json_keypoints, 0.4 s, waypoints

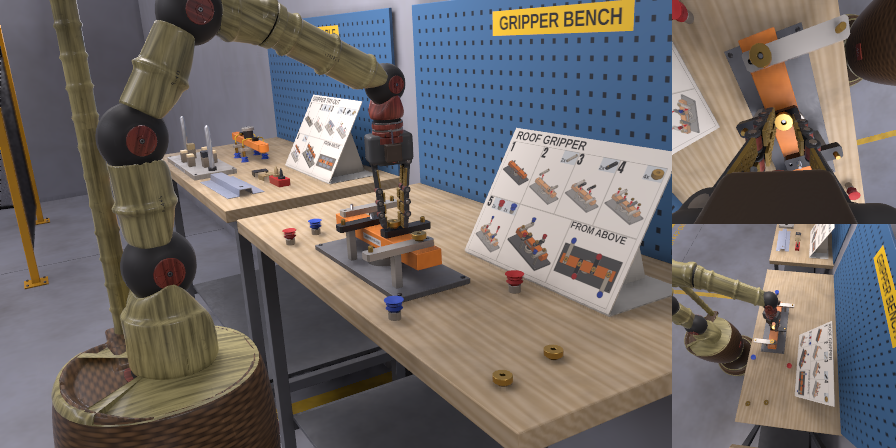R 532 55 123, 0 0 -100, -96 27 0, 28. Base. Camera -117 -1114 521, 39 88 -29, 90 -43 -8
{"arm": {"points": [531.8, 55.1, 243.4, 555.0, 48.7, 123.4, 509.0, 61.5, 123.3]}, "base": [0.0, 0.0, 0.000]}

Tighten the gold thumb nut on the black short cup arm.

{"arm": {"points": [532.7, 55.3, 242.9, 543.9, 28.3, 123.0, 521.5, 81.7, 122.9]}}
